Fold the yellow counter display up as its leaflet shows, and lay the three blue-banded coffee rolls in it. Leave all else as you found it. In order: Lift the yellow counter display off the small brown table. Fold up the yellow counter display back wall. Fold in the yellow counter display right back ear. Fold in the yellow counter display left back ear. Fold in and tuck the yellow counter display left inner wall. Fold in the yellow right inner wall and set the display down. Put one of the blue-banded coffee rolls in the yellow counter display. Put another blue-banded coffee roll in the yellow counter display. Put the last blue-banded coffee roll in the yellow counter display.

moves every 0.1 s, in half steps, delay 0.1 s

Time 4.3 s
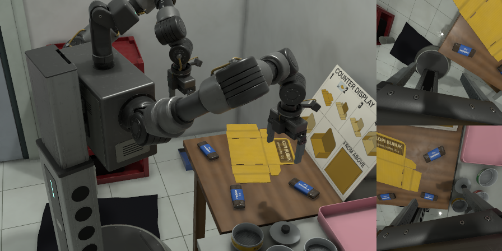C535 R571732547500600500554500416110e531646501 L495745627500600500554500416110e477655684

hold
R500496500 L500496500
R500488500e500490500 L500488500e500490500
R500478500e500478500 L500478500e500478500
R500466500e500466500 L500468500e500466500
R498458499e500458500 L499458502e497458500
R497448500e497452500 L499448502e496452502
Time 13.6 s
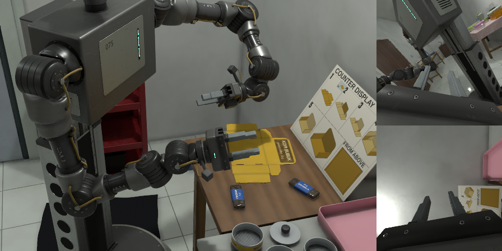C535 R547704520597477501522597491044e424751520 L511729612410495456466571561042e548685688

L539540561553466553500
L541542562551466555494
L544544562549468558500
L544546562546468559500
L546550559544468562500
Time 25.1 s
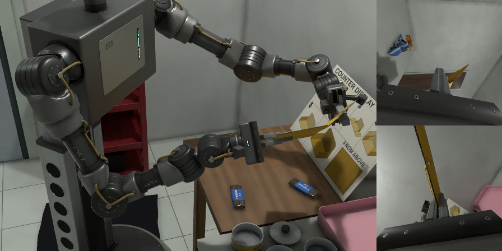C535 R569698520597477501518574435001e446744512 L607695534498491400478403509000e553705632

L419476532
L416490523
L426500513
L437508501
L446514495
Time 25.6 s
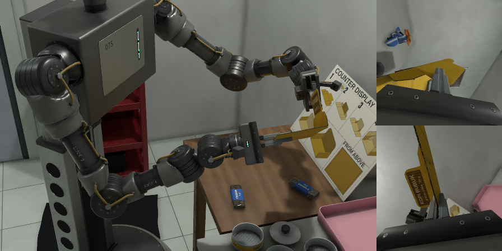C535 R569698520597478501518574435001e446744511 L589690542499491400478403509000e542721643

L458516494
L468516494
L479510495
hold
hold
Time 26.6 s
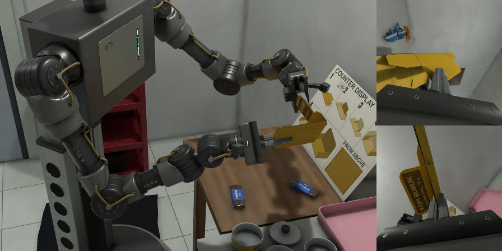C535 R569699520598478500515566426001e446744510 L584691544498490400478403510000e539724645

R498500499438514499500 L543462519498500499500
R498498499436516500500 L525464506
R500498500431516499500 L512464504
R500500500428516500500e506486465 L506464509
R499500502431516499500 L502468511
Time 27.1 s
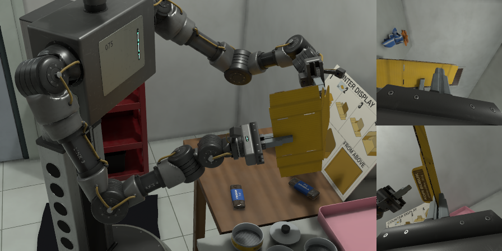C535 R569698520597477500504516401001e447742504 L593681548498490401477403510000e547715646

R499498502436516500500 L499472504
R499500502446512500500 L494476481
R500500500457510501500 L492474454
R500500497473506500500 L489470427
R498500499483504500500 L486468421
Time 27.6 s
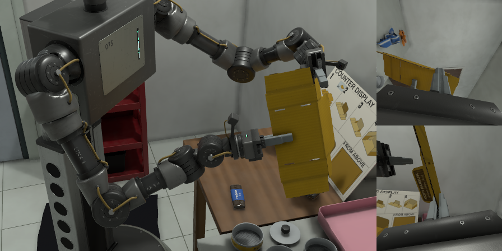C535 R569699520597478500492464407001e448739497 L593674546498490401477403511000e549712643

L476476455
R500498500 L464490498
L454508526
L451522526
L456540512
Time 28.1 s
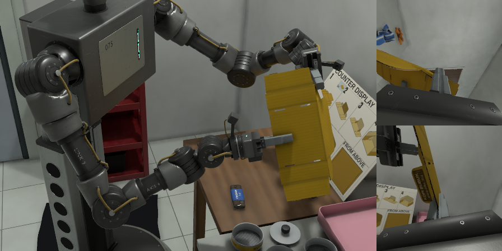C535 R569699520597478500490457410001e448739496 L586670538498490401477403510000e548713637

R500500497 L467550501
L482556487
L497556480
L513550475
L525538473
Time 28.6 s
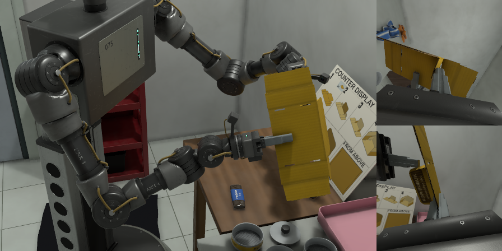C535 R569699520597478500490457410001e448739496 L579682537498490401477403510000e540723639

L531524471
L532514474
L522504484
L510504500
R499500502510498500500 L505514526
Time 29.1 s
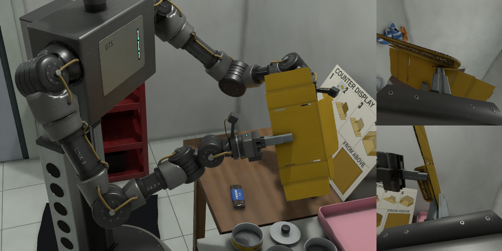C535 R569699520597478500490457410001e448739496 L586689531498490401478403511000e542720634

R499500502520494500500 L507532548
R499500502531492498500 L509550539
R500498500538490498500 L513562517
R501500498544490500500 L514570501
R500500497544490500500 L517574500
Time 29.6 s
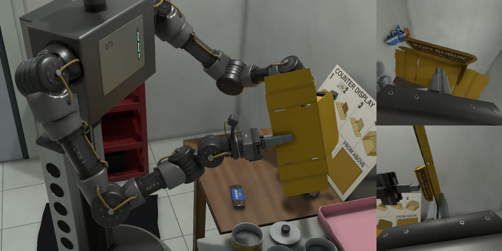C535 R569699520597477500495476403001e447740499 L588698538498490401477403511000e540723640

R498500499543490502500 L527568507
R499498502539490501500 L541556512
R500498500533492499500 L553538502
R500502500527494500500 L559526484
R501502498522496501500e499502504 L544516453
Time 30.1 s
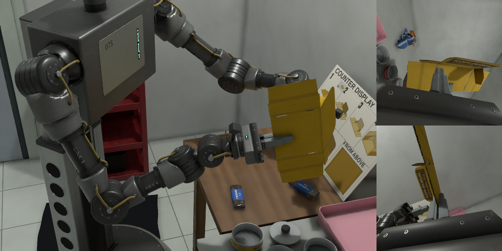C535 R569698520597478501503512401001e447742503 L596713539498489401478403511000e543719639

R500500497516496499500 L519516437
L491520458
L474524498
R499498504500500500500 L458520524
L450506528
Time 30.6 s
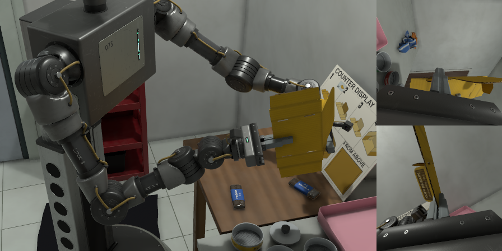C535 R569699519597477500506524403001e446742503 L600719530498490401477403510000e547714631

L446486523
L449470512
L459458502
L469452495
L485454489
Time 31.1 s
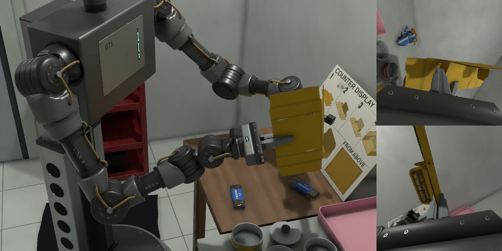C535 R569698520597477501506524403001e447742504 L588715535498490400477403510000e537726638

L497460488
L502476491
L499490502
R499500502507500500500 L492504531
R499500502514498501500 L486514559
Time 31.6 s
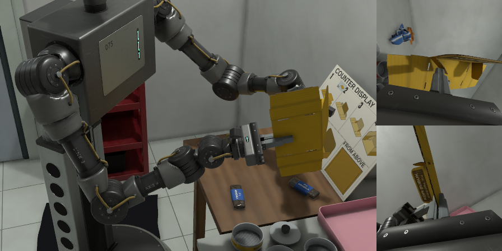C535 R569699520597477500506524403001e447742504 L586707533498490401478403510000e537726637

R499498502519496501500 L479532566
R499498502520494500500 L471552553500500500513
R500500500523494499500 L471566536
R500500497520496500500 L475572524500502500524
R500500497517496500500 L482578514
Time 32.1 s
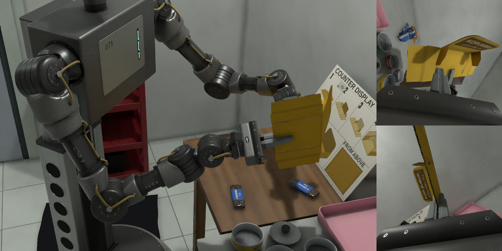C535 R569699520597478500509539409001e446743506 L580717546498490401477403510002e529732649

R500500500514496501500 L488584509500500500514
R502500501513496499500 L492588504
R500498500511498498500 L495582504
R498500499507498500500 L496552502
hold
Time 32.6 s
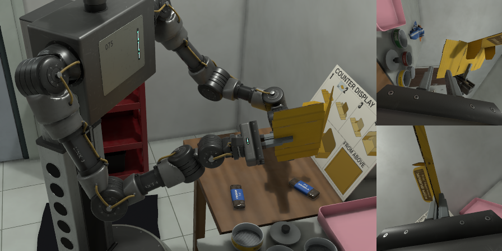C535 R569698520597477500512551415001e446743508 L577738549498490401477403511030e525735650

R500500500500500500500
L500500500
hold
hold
R498498499507498500500 L502508487
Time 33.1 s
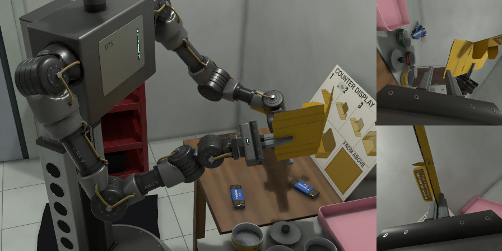C535 R569699520597478500512552415001e446743508 L577740549498490401477403510030e525735650

R497498500516496499500 L503514472
R497500500517496500500 L502512460
R500502500514498501500 L500500456
R500500500510498500500 L497484470
L494470491
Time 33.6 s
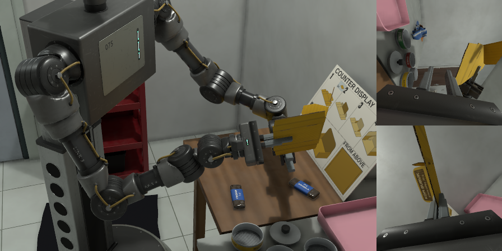C535 R569699520598478500514560422001e446744509 L578742542498490401478403510030e527734644

R498498499498500499500 L491466516
R498498499494502501500 L491468528
R500498500490502500500 L492472524
R500500500486504499500 L495478506500500500500
R500502500478506499500 L496490482
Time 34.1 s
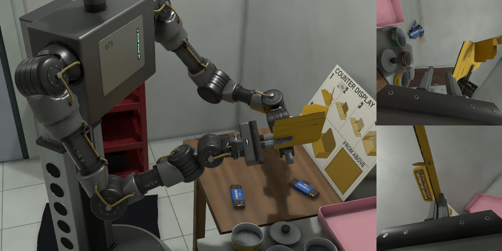C535 R569698520597478500514559421001e446744509 L576735544498490400477403510030e525736648

R500502500470506500500 L500500460
R500500500460508500500 L502508450
R500500500453512500500 L503512448
R500502503447512501500 L503512448
R500502503443512500500 L501508444
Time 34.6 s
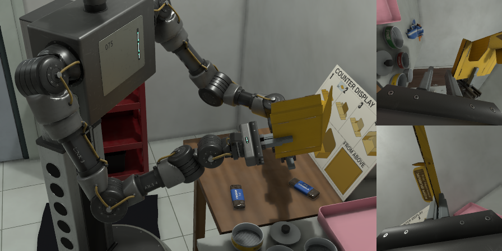C535 R569698520597477500508533406001e446743506 L576735536498490401478403510030e526735641

R499500502446512500500 L501504444
R500500500453510500500e503492475 L499500447
R499500502466508500500 L500498463500500500500
R500500500486504499500 L500500483
R500500503530494500500 L505508531
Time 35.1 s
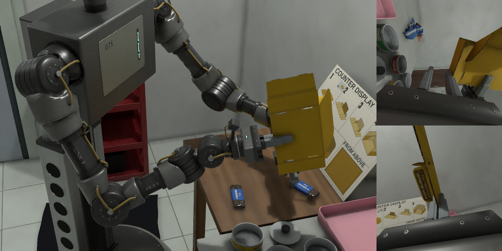C535 R569698520597477500498490401001e447741500 L576736523498490401478403510030e529733630

R499500502572484500500 L510512574501498496500
R499500504596476501500 L525504598500496470500
R499498502602476500500e494510535 L537488592499494440514
R500498500599476501500 L550458567501492414500
R500500497594478500500 L555430543499490400531
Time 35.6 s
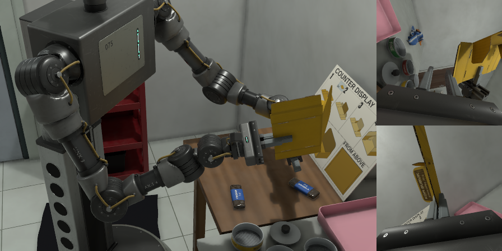C535 R569698520597478500511547412001e446743507 L581737539498490401458410510030e530732643

R500500497574484500500 L556406519498490394500
R500500500549488501500 L549402504498490394531
R499500502524494501500 L532400504499490397500
L509410512500492406508
R498498499493502500500 L492418514500494423500
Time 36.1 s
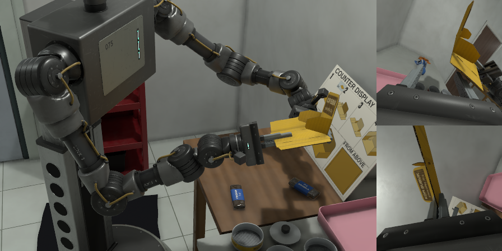C535 R569699520598478500520586453001e446744514 L593715545498490400402480504076e542719652

R500498500483504500500 L486426509498494442500
R501500498476506499500 L488444503499496464500
R500502500473506500500 L494464495499498482500
R500502500470506500500 L497478488498500489500
R500500500470506500500 L496488482
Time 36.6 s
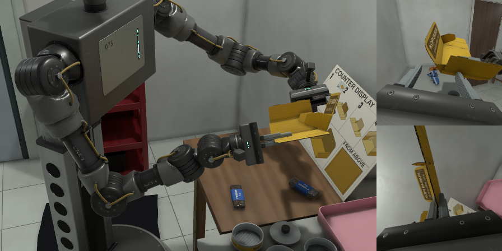C535 R569698520597477500519579441001e446744513 L591698546498491400404526499082e545714658

R500500500467508501500 L485506484500500497500
R498500499464508501500 L471522489498500499493
R499498502467508501500 L462528492499500512500
R500498503476506499500 L462520492499502532474
R502500501491502498500 L475502489502506558500
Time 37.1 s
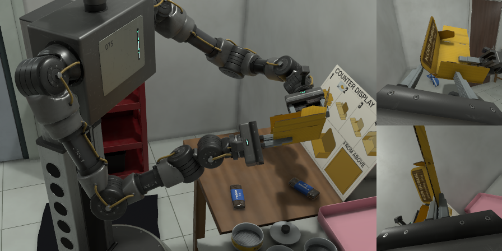C535 R569699520598478500514559420001e446744509 L587700543498490401404527499075e543717657

R500500500504498501500 L495484489503508574500
R500500500507498500500 L503482490501506553500
hold
hold
L499498502500500500500
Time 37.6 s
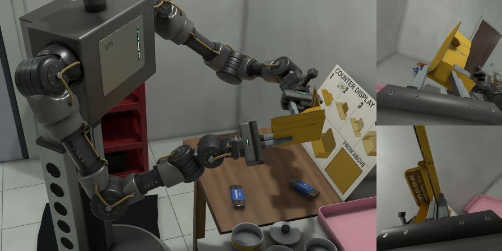C535 R569699520597478500514558419001e446744509 L584699541498491400401485503053e541720654

R500500500
hold
R498500499497500500500 L502506494501502513507
R500500500492502501500 L505516489500504534500
R500498500478506499500 L506526482499504542500
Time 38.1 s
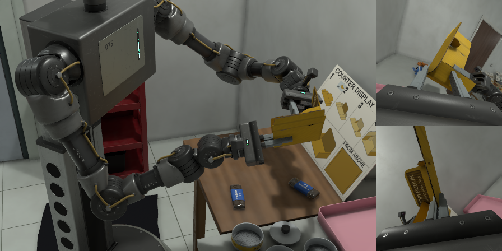C535 R569699520597478500513557419001e446744509 L584699541498491400402482504053e541720653

R500498503463508500500 L501536476501504533500
R500498500447512498500 L499536464500502520500
R500500500434514499500 L503536452501502516500
R502500501441512499500e505490469 L504532451500502530500
R500500503467506501500 L504524461501504556500
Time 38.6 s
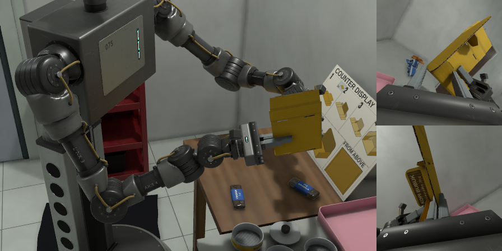C535 R569698520597477500505523403001e446742505 L585708534498490401410457507060e540722645

R500500503483502500500 L498518469503508574492
R499498504483504500500 L492512474502508576500
R499498502480504500500 L485512474500506567481
R499498502480504500500 L477516473502506561500
R498498499484504498500 L475518477501506553491
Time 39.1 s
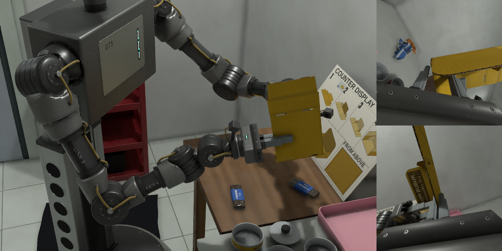C535 R569699520598478500500500400001e447741501 L584712526498489401448415510041e537726635

R500498503487502498500 L474520481502504541500
L482518487501502526468
R502498501497500500500 L492508494
hold
hold
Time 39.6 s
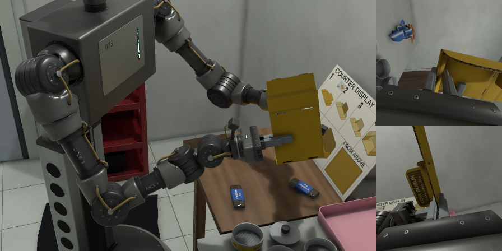C535 R569699520598479500498490401001e447741500 L579716522498489401478403511015e533729630

R500496503500500497500
R500498503
hold
hold
L498500496501500498497
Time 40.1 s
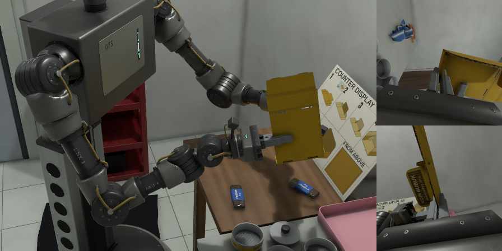C535 R569698520598478500497489401001e447741500 L580716522498489401478403511006e533729630

L498500493501500498509
L497498488
L496498485500500500509
L497498483
L499496484
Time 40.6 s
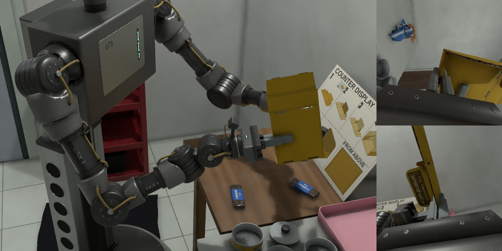C535 R569698520598478500497489401001e447741500 L579716520498490401478403511007e533729629

L501496486
L499496487
L500498490
hold
L500500500501500498500
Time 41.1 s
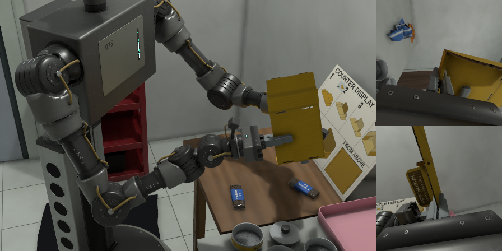C535 R569698520597478499497489401001e447741500 L579716517498489401478403511007e533728626

L500500507501500498523
L500500510
L500500510
hold
hold
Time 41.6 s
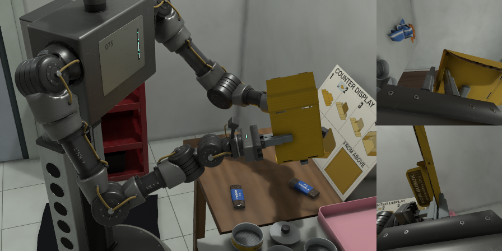C535 R569698520597478500498489401001e447741500 L579716519498490401478403510029e533729628

hold
hold
hold
L500502520
L500504540
R500500500496500499500 L501504563
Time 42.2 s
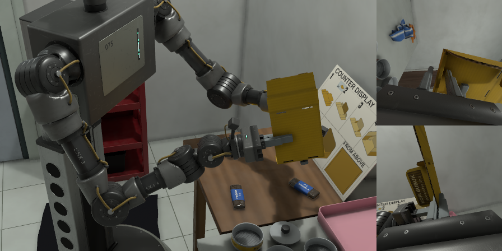C535 R569699520597478500498490401001e447741500 L579716521498490401478403510030e533729629

R499500502488502499500 L497498572
R500500500480504500500 L485466561
R500498500473506500500 L469432539
R498498499470508500500 L463412527e499500529
R498500499470508500500 L464410528
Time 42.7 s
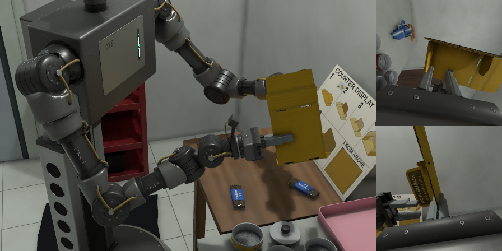C535 R569698520597477500494474404001e447740499 L576708535498490401478403510030e530732641

R500500500470508500500 L464410538
R500500500468506499500 L467414548
R499500502470506500500 L469420556
R498498499470506500500 L469424559497502500500
R500498500473506500500 L470422555
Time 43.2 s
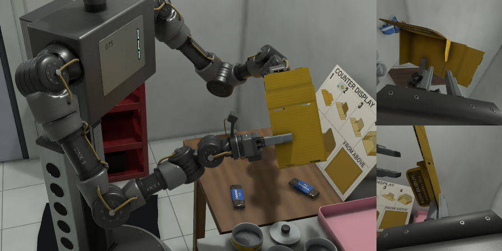C535 R569698520598478501488447416001e448739495 L566684549498490401478403510030e533729651

R500500500476506499500 L471418546
R500500500478506499500 L472416534
R500500500478506499500 L473416527
R500500500480504500500 L480434507
R499500502480504500500 L489456485
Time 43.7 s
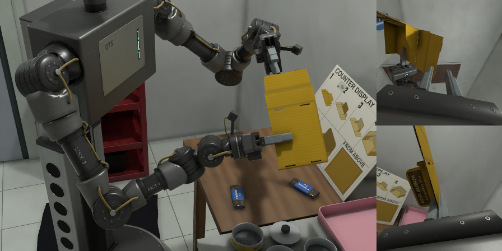C535 R569698520597477500484432428001e449738494 L560665557498489401478403511030e539722656

R500500500483504500500e504494488 L494478464
R501500498486504499500 L498490456
L503510465
L506526485
L506534509
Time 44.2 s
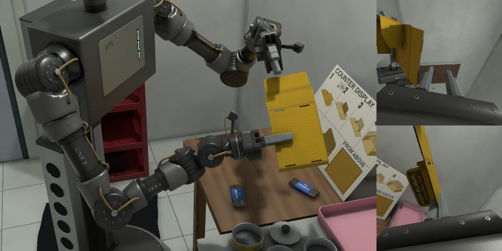C535 R569699520597477500483424437001e449737492 L559663549498489401478403511030e542720649

R499498502503498500500 L508536523
R499500502509498502500 L509532519
R498500499514496501500 L506524502
R498500499523494499500 L501506478
R498498499530494500500 L497490460
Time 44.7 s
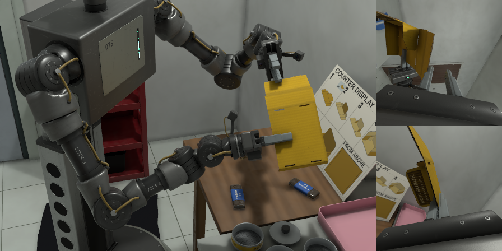C535 R569699520598478500484429432001e449737492 L561670552498489401478403511030e538724652

R499498502540492500500 L494478451
R499498502548488498500 L493476452
R499500504554486500500 L492476450
R500498503556486501500 L496478448
R500498500553488499500 L497484446
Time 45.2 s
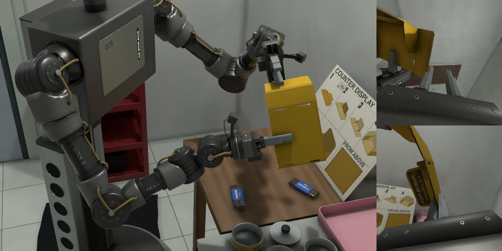C535 R569699520597478501492462408001e448739496 L560664539498489401478403511030e542721642

R500500500547490500500 L496490448501500498500
R500500500534492500500 L498494462
R500500500514496501500 L499496484
R502498501470508500500 L502500534e496506522
R500498503428518500500 L505506578
